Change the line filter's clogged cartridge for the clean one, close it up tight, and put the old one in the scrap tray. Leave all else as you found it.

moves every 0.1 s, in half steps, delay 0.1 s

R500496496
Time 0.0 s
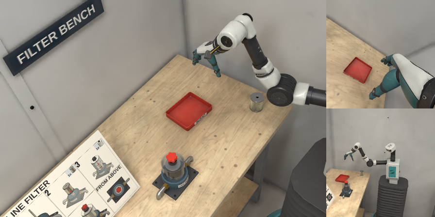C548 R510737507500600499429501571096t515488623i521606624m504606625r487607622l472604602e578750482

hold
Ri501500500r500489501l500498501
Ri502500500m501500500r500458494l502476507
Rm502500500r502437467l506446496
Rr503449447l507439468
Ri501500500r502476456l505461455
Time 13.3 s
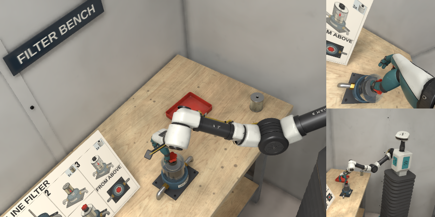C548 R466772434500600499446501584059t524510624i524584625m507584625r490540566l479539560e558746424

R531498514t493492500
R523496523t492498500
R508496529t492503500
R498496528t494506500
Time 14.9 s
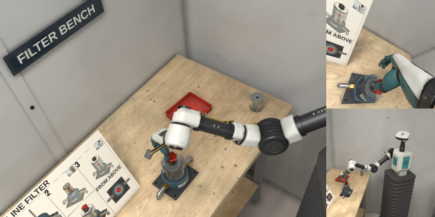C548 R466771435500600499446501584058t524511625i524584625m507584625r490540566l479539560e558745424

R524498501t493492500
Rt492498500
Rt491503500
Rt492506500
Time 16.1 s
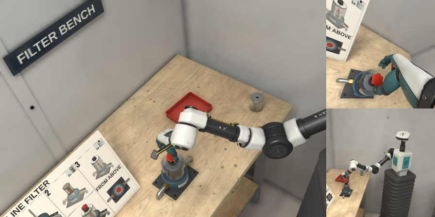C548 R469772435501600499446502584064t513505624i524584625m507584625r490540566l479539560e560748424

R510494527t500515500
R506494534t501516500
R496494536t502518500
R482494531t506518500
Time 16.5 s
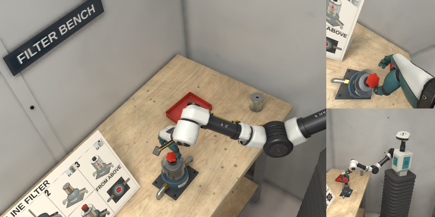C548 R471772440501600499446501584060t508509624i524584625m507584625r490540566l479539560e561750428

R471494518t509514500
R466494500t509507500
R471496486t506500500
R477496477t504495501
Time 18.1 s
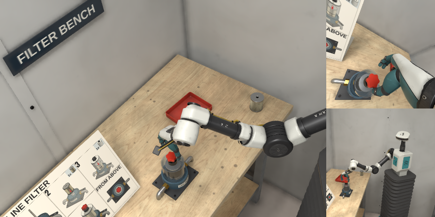C548 R470772440501600499446501584068t509501623i524584625m507584625r490540566l479539560e561749427

R475494518t503510501
R468494506t507510501
R466494492t511509501
R469494478t514507501
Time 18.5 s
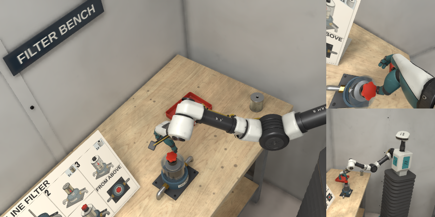C548 R465771444501600499445501584055t505514623i524584625m507584625r490540566l479539560e557744430

R476496464t515501501
R493498457t513495502
R509498458t509490501
R522498467t503488501
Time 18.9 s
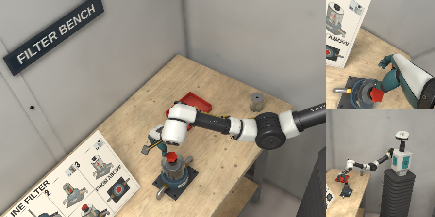C548 R462771437501600499446501584050t523519624i524584625m507584625r490540566l479539560e556741427

R529496478t498488500
R533496490t496492500
R530498502t495495500
R525498514t493497500
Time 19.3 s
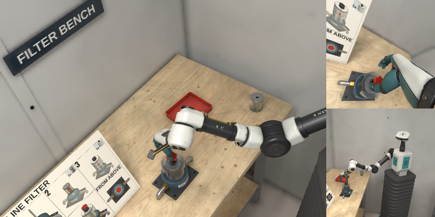C548 R468771434500600499446501584064t524505624i524584625m507584625r490540566l479539560e559747424

R518498525t492500500
R510498531t491504500
R498496534t490509500
R486496531t492513500
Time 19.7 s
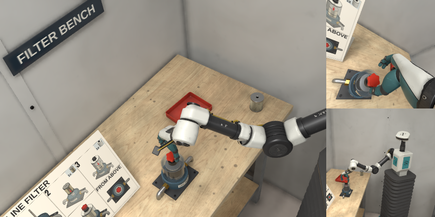C548 R470771439501600498446502584070t513499624i524584625m507584625r490540566l479539560e561749427

R474496524t498515500
R465496508t504514501
R464496494t509512501
R471498476t510505501
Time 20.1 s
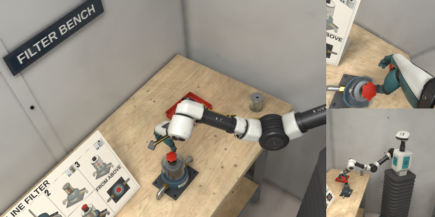C548 R465771443501600499446501584052t507517623i524584625m507584625r490540566l479539560e557744430

R480498467t510499501
R494498462t508494501
R508498464t505491501
R520498469t501489501
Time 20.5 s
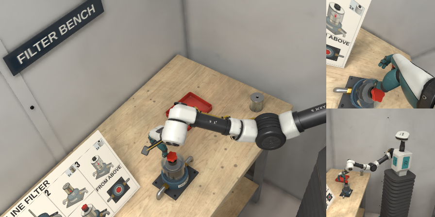C548 R462771437500600499446501584050t521519624i524584625m507584625r490540566l479539560e556741426

R527496480t497489500
R533496492t494491500
R530496500t493495500
R518496503t492500500
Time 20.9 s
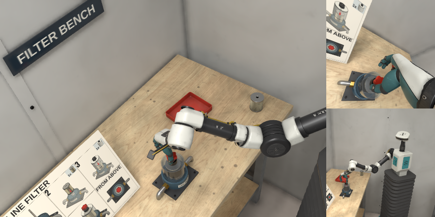C548 R468771434500600499446501584065t519503624i524584625m507584625r490540566l479539560e559747424

Rt493504500
R500498500t495506500
R500498498t497508500
Rt499509500
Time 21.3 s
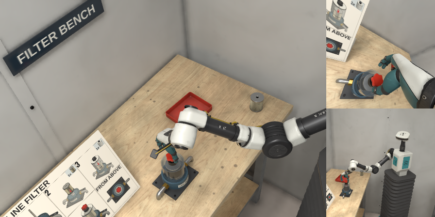C548 R469771435500600499446501584066t511503624i524584625m507584625r490540566l479539560e560748424

Rt501510500
Rt502510500
R507494490502512500500t503511500
R513492479502526500500t504512500
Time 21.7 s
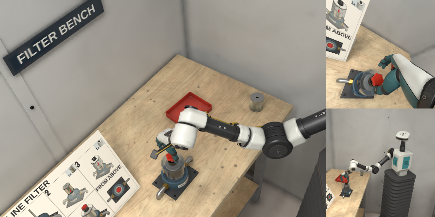C548 R469771434501600499448501586063t512506624i524584625m507584625r490540566l479539560e560748423

R514492475502530502500
R511494481502524500500i500498500m500498500
R507494488500514500500t501498500i500488500m500488500
R504496494t500495500
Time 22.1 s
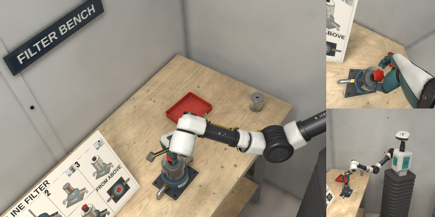C548 R471771431500600500463500593050t515516624i524580626m507581625r490540566l479539560e559746419

Ri500488500m500488500
Ri500488500m500488500
R502494498500498500500t500508500i500498499m499499499
R502490496500494500500t501521498i499494498m499495497r500500498l500500498
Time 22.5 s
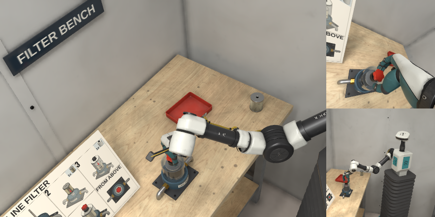C548 R471771431500600499463500593041t515512624i524568626m507569626r490540566l479539560e559746419

R502488494500484500500t502533493i498490496m499490495r500500497l501500497
R502488494502472500500t503533490i498485495m500486494
R502492498502462500500r500500497l501501497
R502496500500456500500t503533489i498480494m499481493r500500497
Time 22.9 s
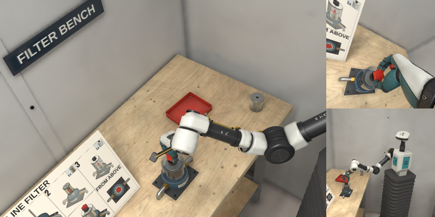C548 R471769431500600500447500585032t515522624i524568625m507570624r490540563l479540556e561749420

R502496500500454500500l500500498
R502496498500452500500r500500497l500500498
R502496498500466500500
Rt503535488i497482495m500483494r500501497l500501498
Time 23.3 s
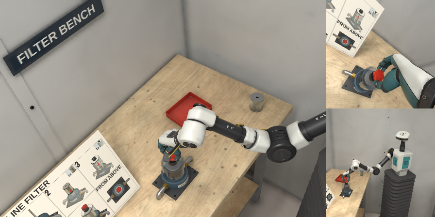C548 R471769431501600500424500565032t515521624i524567625m505568624r490540560l479540554e564754424

hold
hold
Ri498482494r500501498l500501498
R502490498
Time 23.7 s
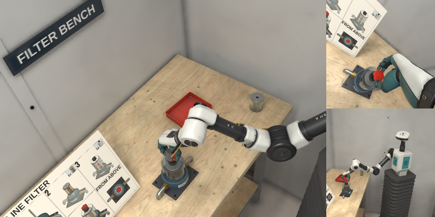C548 R471769431501600500424500564032t515521624i523567626m506568625r490541557l478541552e564754424

R506470500500504502500
R510454507500510502500r499502499
R521454521500516500500
R532472540500522500500
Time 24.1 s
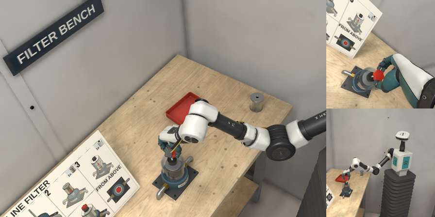C548 R473762433500600500428500569032t515521624i524567625m506568625r490543556l478542551e563752425

R542508559500526500500
R548538569500530500500
R550556571500534498500
R546560567500534500500
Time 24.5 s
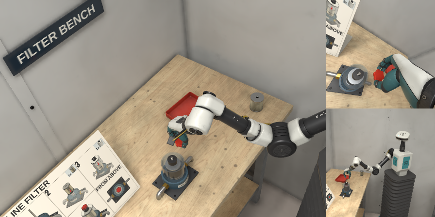C548 R482769447500600499444500583032t515521624i524567625m506568625r490543556l478542551e568758432

R544564565500534500500
R542564563500532500500
R541564555502534498500
R537570548502532498500
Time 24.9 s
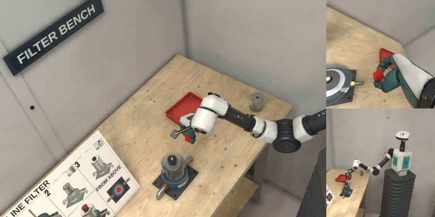C548 R490782460500600499465500594032t515521624i524567625m506568625r490543556l478542551e575764439

R531580542500530500500
R524588536500524500500
R519584523500516500500
R513572511
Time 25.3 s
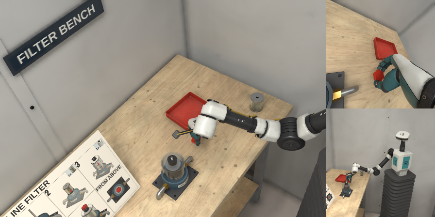C548 R495800468500600499481501598032t515521624i524567625m506568625r490543556l478542551e580767443

R508552504
R504530500t501523494i498488497m500488496
R502512498t500506499i500497499m500497499
R502504496t500498500i500502500m500501500
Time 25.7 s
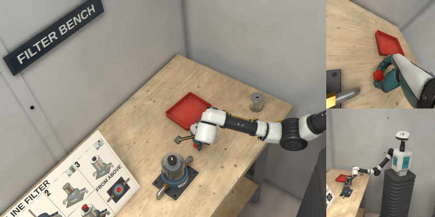C548 R496808469500600499482501598033t515520624i524568626m506569625r490543556l478542551e582769443

Rt500497500i500504500m500504500
Rt500494500i500508500m500506500r500500501l500500501
Rt500487500i500517500m500516500r500498504l500498504
R502496498t500491500i500517500m500512500r500499503l500499503
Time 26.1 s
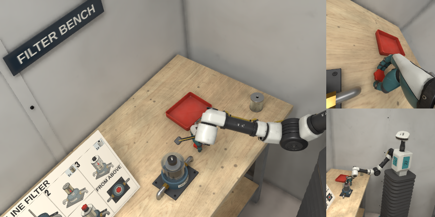C548 R496809469500600499482501598048t515513624i524576626m506577625r490542557l478541552e582769443

Rt500496500i499514499r500498506l501498505
R502494498i499507499r500499505l501500503
R502478498i500499500r500500504l500500503
R502456496t500501500i501495500m501499500r500500504l500499504
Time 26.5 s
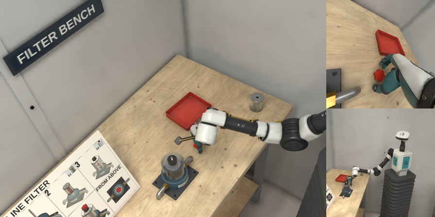C548 R496808469500600499482501598063t515509624i523589625m506584625r490540563l478540557e582769443

R494428496t501505500i500497501m500498500l501499503
R485408491502498500500t500501500i500497500m500499500
R465400486502494500500
R447402479500492500500
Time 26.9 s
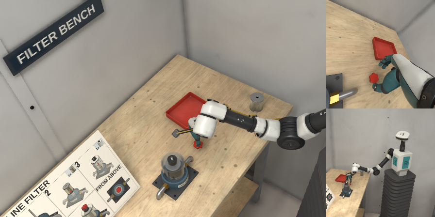C548 R492791467499600500480500598058t515511624i523584625m506583625r490540566l479539560e577765442

R431412474500492498500t500499500
R422424469500494498500
R425430457500494500500
R433432444500490502500
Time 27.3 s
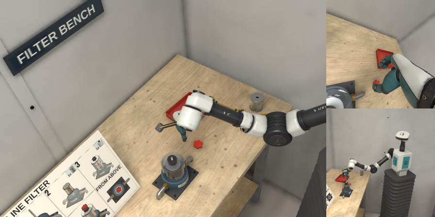C548 R477776461501600500476501597058t515510624i524584625m506583625r490540566l479539560e562750438

R452434431500480502500
R471436422500472502500
R491442415502468502500
R503452412502466500500
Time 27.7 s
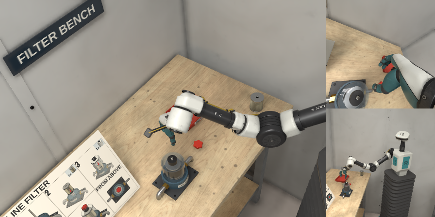C548 R470763446500600500459500591058t515510624i524584625m506583625r490540566l479539560e557744429

R509480416500474500500
R509510426500482500500
R505546448500490500500
R504570470
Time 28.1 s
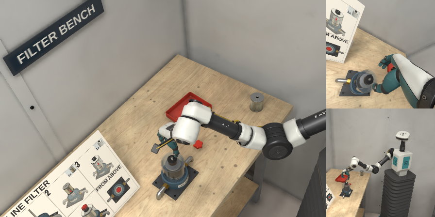C548 R471765432500600500446500584058t515510624i524584625m506583625r490540566l479539560e560748420

R503570488
R502550496t500504500i500496500m500496500
R502526498t500512500i500488500m500488500
R502510498t500512500i500488500m500488500
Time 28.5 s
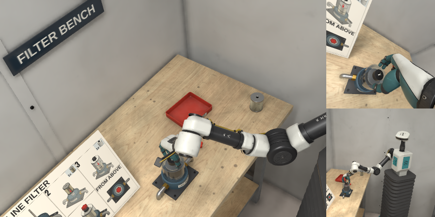C548 R471776430500600500446500584050t515514624i524579625m506579625r490540566l479539560e563752419

Rt500511500i500488500m500488500
Rt500510500i500489500m500488500
Rt500510500i500490500m501500500
Rt500502499i500499500m500498499
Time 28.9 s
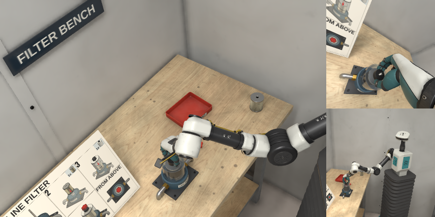C548 R471777431500600500446500584029t515523625i524567626m506569626r490540566l479539560e563752420

Rt502517495i499494498m500492496r500500498l500500498
Rt503525491i498489496m499486494r500500497l500500497
hold
R502486498500498500500t502525492i498486496m500485495r500500497l501500497
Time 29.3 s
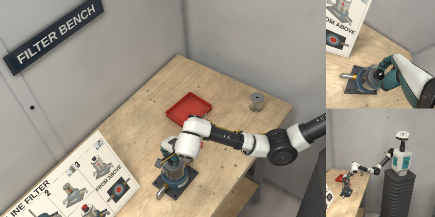C548 R471777430500600500446500584027t515526624i524568625m506568625r490540564l479539557e563752420

R502472496r500500497
R502452496500496500500l501501498
R504434496500492500500r500500497l500500498
R502420496500488500500t503529490i497485496m499484494l500500498
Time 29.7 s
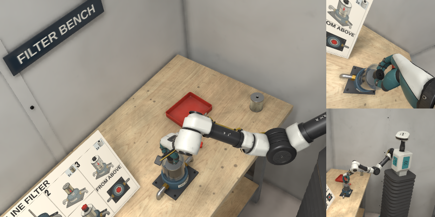C548 R471769430500600500443500582027t515525624i524567625m507568625r490540561l479540554e562750420

R500416498500484500500t503532488i497483495m499482493r500501497l500500498
R496410506500486500500t504535486i497482494m499481492l500501498
R493404514500490500500r500501498
R484418535500498500500r500501498l500501499
